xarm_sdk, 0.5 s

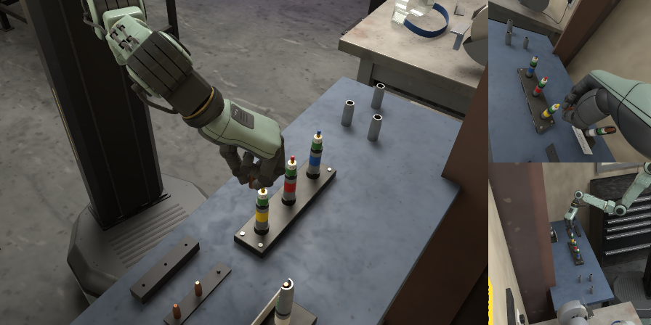R 640 -10 190, 1 0 -100, 61 79 0, 2, tips 20 44 148, 30 64 150, 8 67 150, -13 52 67. Base. Camera 1077 -351 767, -57 43 -70, 60 80 0
arm.set_servo_cartesian([639.7, -10.4, 189.7, 179.9, 0.5, 142.6])
arm.set_gripper_position(14)
arm.move_thumb(20.1, 44.4, 147.9)
arm.move_index(30.5, 64.2, 149.9)
arm.move_middle(7.7, 66.7, 150.2)
arm.move_ring(-13.4, 52.1, 67.1)
base.move(0.0, 0.0, 0.0)

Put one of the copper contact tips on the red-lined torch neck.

arm.set_servo_cartesian([619.1, 79.6, 193.5, 180.0, -0.1, 164.0])
arm.set_gripper_position(4)
arm.move_thumb(19.3, 52.0, 146.2)
arm.move_index(29.6, 60.5, 148.6)
arm.move_middle(7.5, 61.1, 147.8)
arm.move_ring(-13.4, 52.1, 66.9)
